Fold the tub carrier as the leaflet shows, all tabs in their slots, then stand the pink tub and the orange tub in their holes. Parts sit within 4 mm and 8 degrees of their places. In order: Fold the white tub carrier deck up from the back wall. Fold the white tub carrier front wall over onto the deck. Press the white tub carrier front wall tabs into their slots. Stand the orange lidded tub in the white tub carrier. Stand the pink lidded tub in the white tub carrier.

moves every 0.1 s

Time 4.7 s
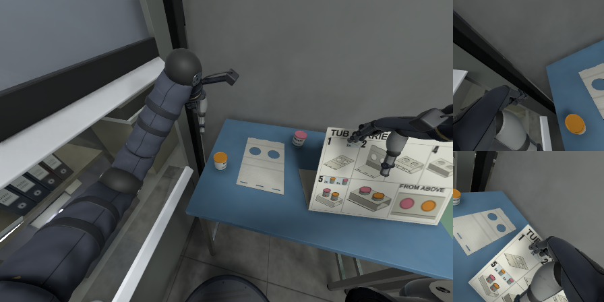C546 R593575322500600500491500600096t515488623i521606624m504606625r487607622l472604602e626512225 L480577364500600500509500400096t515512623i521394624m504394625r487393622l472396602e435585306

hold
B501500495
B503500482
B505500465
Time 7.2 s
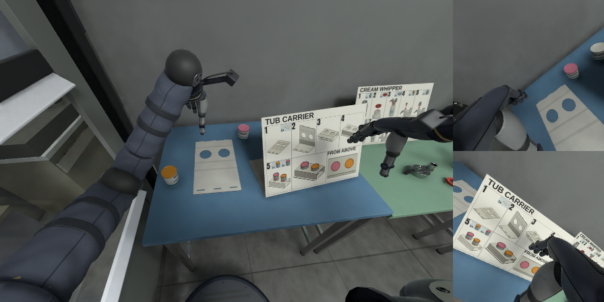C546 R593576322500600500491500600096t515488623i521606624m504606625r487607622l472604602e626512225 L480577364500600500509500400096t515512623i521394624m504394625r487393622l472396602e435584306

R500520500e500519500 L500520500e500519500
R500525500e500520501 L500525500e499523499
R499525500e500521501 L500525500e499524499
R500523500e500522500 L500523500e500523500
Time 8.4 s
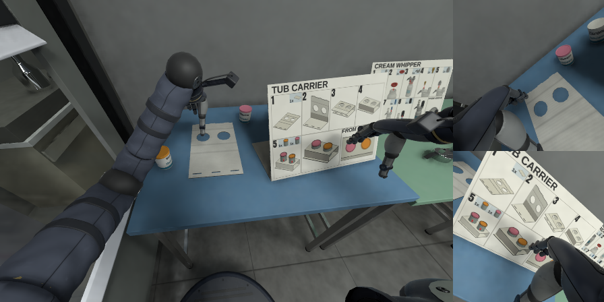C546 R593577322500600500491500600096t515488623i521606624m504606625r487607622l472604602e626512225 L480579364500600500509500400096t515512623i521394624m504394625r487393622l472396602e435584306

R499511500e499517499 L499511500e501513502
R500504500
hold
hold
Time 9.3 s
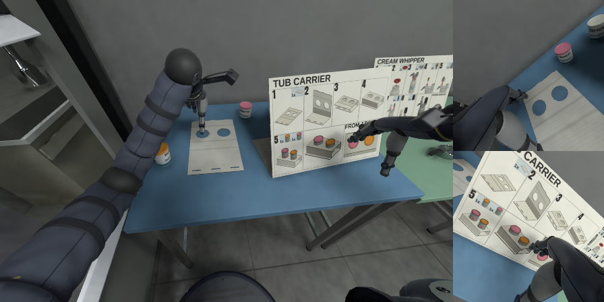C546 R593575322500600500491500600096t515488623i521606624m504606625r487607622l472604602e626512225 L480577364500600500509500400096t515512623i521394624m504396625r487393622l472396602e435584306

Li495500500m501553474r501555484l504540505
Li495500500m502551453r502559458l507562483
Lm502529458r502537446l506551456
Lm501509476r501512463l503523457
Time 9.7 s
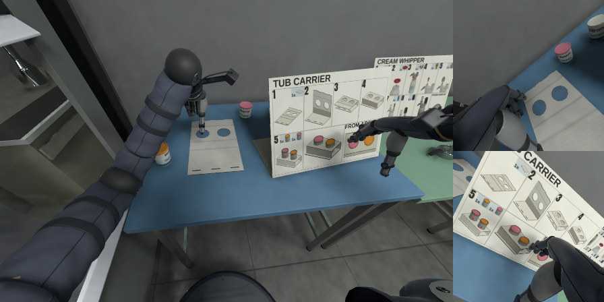C546 R592575322500600500491500600096t515488623i521606624m504606625r487607622l472604602e626512225 L480577364500600500509500400072t515512623i515395624m506455582r489459582l478459586e435585306

Lm500501492r501501485l500502474
Lr500500496l500500494
Lm500500499r500500498l501500498
Lr500500499l501500498
hold
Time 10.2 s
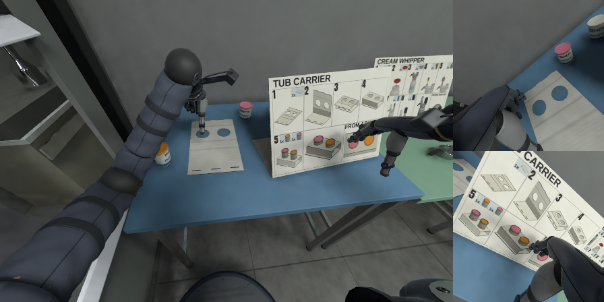C546 R592575322500600500491500600096t515488623i521606624m504606625r487607622l472604602e626512225 L480577364500600500509500400072t515512623i515395624m506456574r490460566l479461560e435585306

hold
Rt504502501i500502499
Rt531521502i501510496m500507499r500502499
Rt555551491i503526485m500518496r499512496l498504498
Rt554578471i505533477m500531489r497520491l494509493
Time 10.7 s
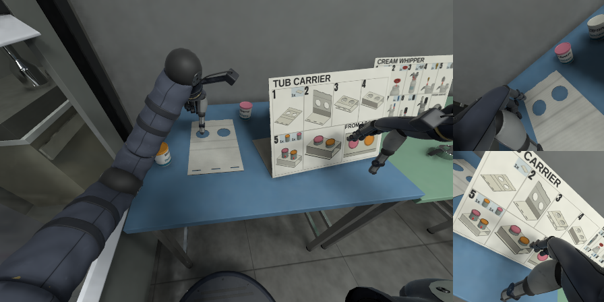C546 R592575322500600500491500600096t535499625i522610622m504610625r487608621l472604602e626512225 L480577364500600500509500400072t515512623i515395624m506456574r490460566l479461560e435585306

Rt519588454i505527478m500537480r496532480l490515487
Rt489567461i503517483m501524485r496524482l491515485
Ri501508492m501511491
Rt485513493i500504495m500505494r499506494l497506493
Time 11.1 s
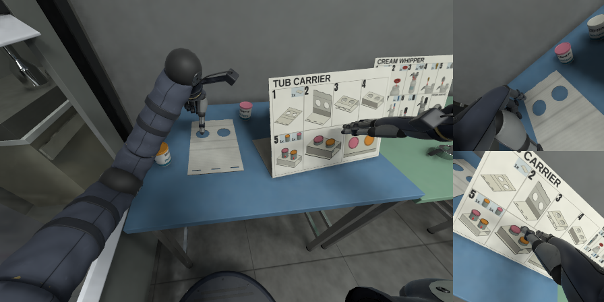C546 R592575322500600500491500600032t565598577i526642600m505649606r483642601l462619590e626512225 L480577364500600500509500400072t515512623i515395624m506456574r490460566l479461560e435585306

Rt491505498i500502497m500504496
hold
Rm500501499
Rt499501499l499502497
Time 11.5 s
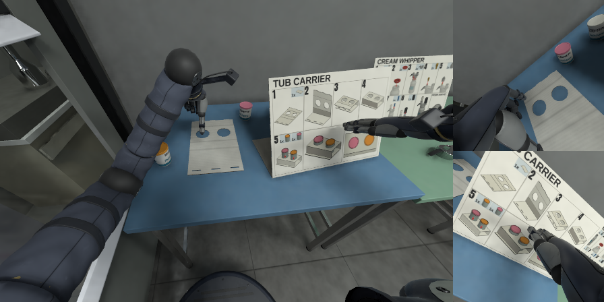C546 R593575322500600500491500600030t556603575i527643597m504653602r482645598l461621588e626512225 L480577364500600500509500400072t515512623i515395624m506456574r490460566l479461560e435585306

hold
Rr500500499
hold
hold
hold
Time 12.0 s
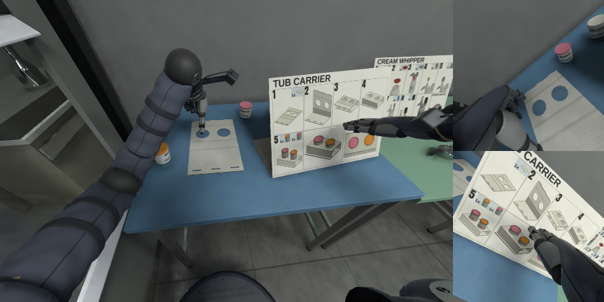C546 R592575322500600500491500600030t555604574i527644597m504653602r482645597l461620589e626512225 L480577364500600500509500400072t515512623i515395624m506456574r490460566l479461560e435585306

hold
Rr500500501
hold
hold
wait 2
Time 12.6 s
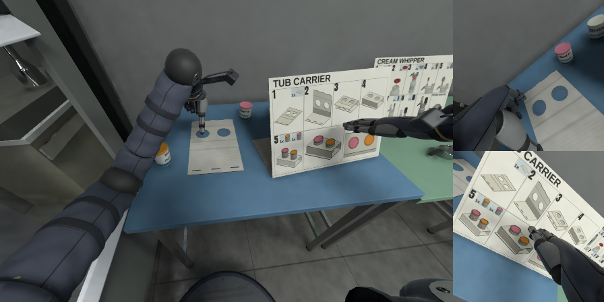C546 R592575322500600500491500600030t555604574i527644597m504653602r482645598l461620589e626512225 L480577364500600500509500400072t515512623i515395624m506456574r490460566l479461560e435585306

R496498499500495500500r500500499 L499502505500504500500t500498501i500502501e492497500
R492497498499490499500 L499505511501509501500t500496501i500505502e484492501
R489496498499487499500 L498507516501513501500t500495501e480491500
R486496498499484499500 L497509519501516501500t500494501i500508502l500500499e479492499
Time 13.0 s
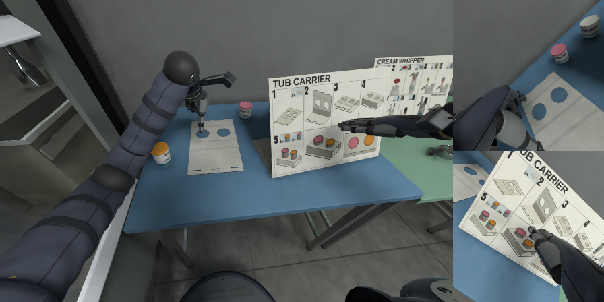C546 R590574321501600499479501598030t555604574i527644597m504653602r482645597l461620588e628515226 L480579368499600501497501400067t515509624i515399625m506456574r490460566l479461560e429582306

R486496498499482499500 L497509520501517500500t500481504i500521503m500500498r500500498l500500498e481492499
R486497498499482499500r500500501 L497510519501517500500t500496501i500503500m501500500r500499500l500499500e484492499
R486498498499482499500 L498509517501517501500t500501499i500498498m500500501r500500501e489495499
R485500498499482498500 L499509515501517501500t500503498i500494498m500500501r500500501l500500501e494498499
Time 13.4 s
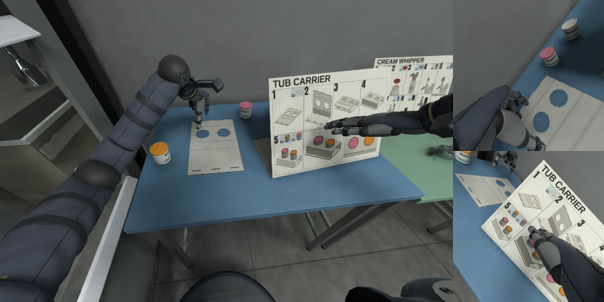C546 R584573321503600498453503588030t555604574i527644597m504653602r482646597l461620588e631522230 L479583376497600502472501404054t515500626i515407626m506456574r490459566l479461559e423578306

R485502498499483498500 L500509514502517501500t500496497i500501499
R485502497499483499500r500500499 L500509513502517500500t500495499i500504499
R486503497499482499500 L500509511501517500500t500496498i500505497
R486505497499482499500r500500499 L500509510501517501500t500495494i500506493
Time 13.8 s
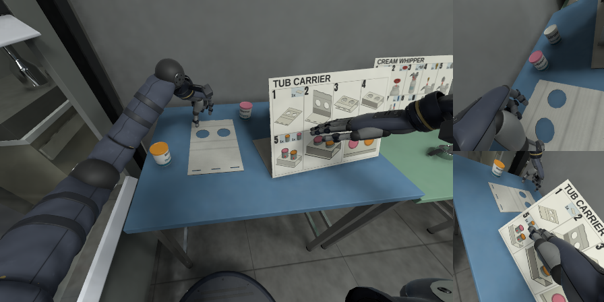C546 R577574319506600499432505573030t555604574i527644597m504653602r482645597l461621588e635530237 L479587382497600504448502414048t515496624i515411624m506456574r490460566l478461560e423578306

R485507498498483499500 L501509509501517501500t500495493i500505492
R484508498498483499500e505525525 L501509507501516501500t500494491i500504493
R485509497499482499500e502519522 L502509506501516501500t500495491i500504493
R485510496499482499500e500509518 L502509505501517501500t500495491i500504492
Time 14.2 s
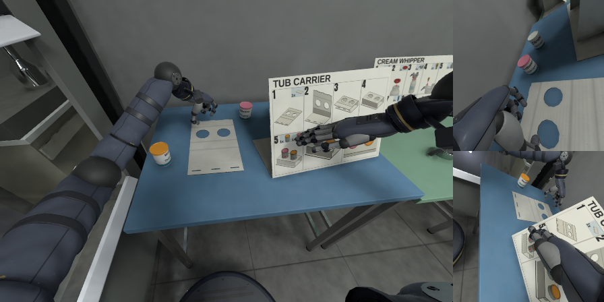C546 R571577319508600498417508555030t555604574i527644597m504653602r482645597l461621588e636539247 L479591385496600506431502428038t516489615i515417616m506456574r490460566l478461560e424578307

R485511497499483499500e496489515 L503509503502517501500t501495493i501504493
R484513497499483498500e493474513 L503509502502517501500t501496496i501504496
R483514497499482499500 L503509501501517501500t500497499i500503499
R484516497499482499500 L503509500501516500500t500492499i501508498m500500497r500500497l500500498
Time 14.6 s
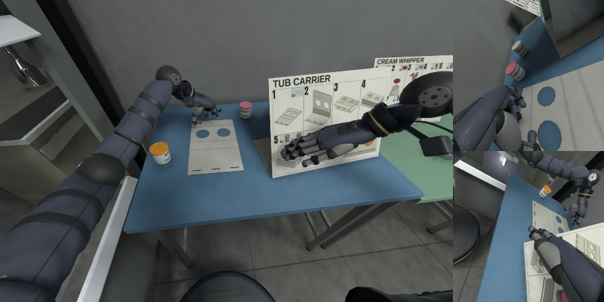C546 R564583317511599499404511527030t555604574i527644597m504653602r482645597l460621588e634531254 L481595387497600509413502451029t516483607i516423608m506456574r490460566l478461560e427577308

R485517498499483499500 L505509499501516501500t500498500i500502500m500501500r499500500l501500500
R484519497499483499500 L505510498501517501500m500500501r500500501
R484521497499482500500 L505509496501517501500t500503500l500500501
R484522497499483500500 L505509495500516501500
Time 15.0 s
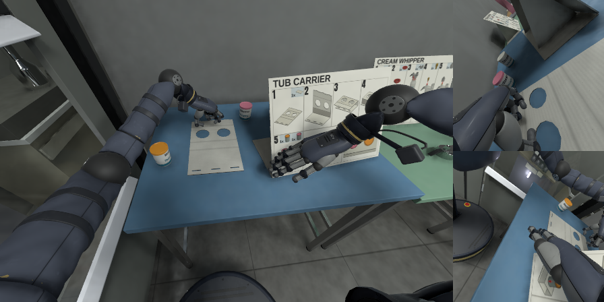C546 R558590316513599501401513504030t555604574i527644597m504653602r482645597l460621588e629524264 L482599386498599511404501471024t516480607i516426608m506457574r490460566l479461560e430576308

R486519497499485499500l500502497 L505507496500514501500
R489515498499489499500 L504505497501511501500
R494509499500494500500 L502502498501506501500
R498503499
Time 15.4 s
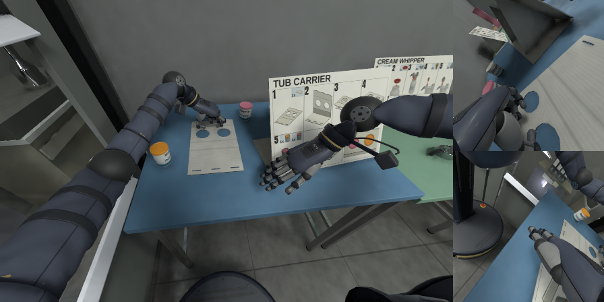C546 R553598315514599502402514484030t555604574i527644597m504653602r482645597l461621588e624521272 L484602384499599513400500490026t516482607i516425608m506456574r490460566l478461560e433574309

hold
hold
hold
Le495495501
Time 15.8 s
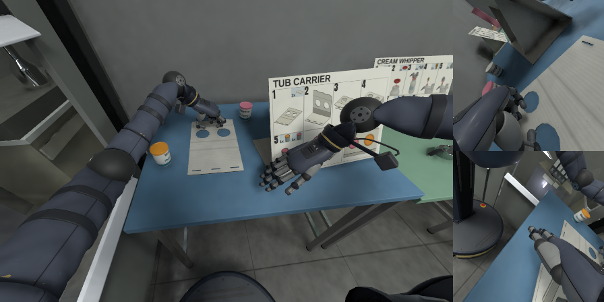C546 R552598315514599503402514484030t555604574i527644597m504653602r482645597l461621588e625521272 L484602384498599512400500490026t516482607i516425608m506456574r490460566l478461560e433574309

Le490490501
L500500500e489488501
Le491489501
Le491488501
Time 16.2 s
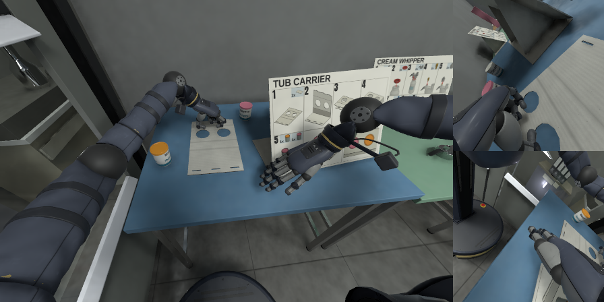C546 R552598315514599503402514484030t555604574i527644597m504653602r482645597l461621588e625521272 L485602384498599512401499490026t516482607i516425608m506456574r490460566l478461560e429570310

hold
hold
Rl499502497
hold
hold
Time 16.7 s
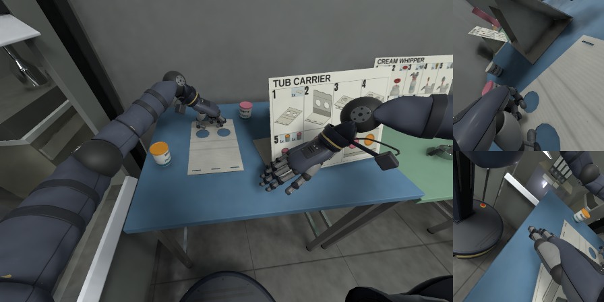C546 R552598315514599502402514484030t555604574i527644597m504653602r482645597l461621588e625521272 L484602384498599512401500490026t516482607i516425608m506456574r490460566l478461560e427568310

L503510501
L506519502
L505520501
L501515500
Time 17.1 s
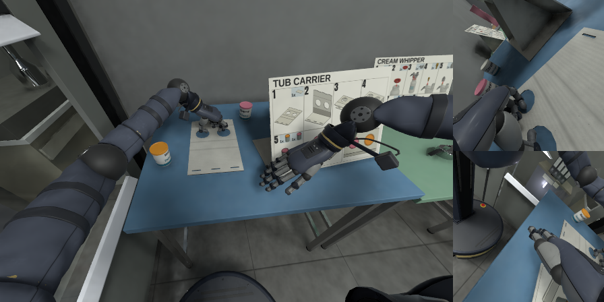C546 R552598315514599502402514484030t555604574i527644597m504653602r482645597l460621588e624521272 L486609385498599512401500490026t516482607i516425608m506456574r490460566l478461560e429570310

L500513499
L499510500
L499509500499501500500i500499501
L499509500t501492500i501508501
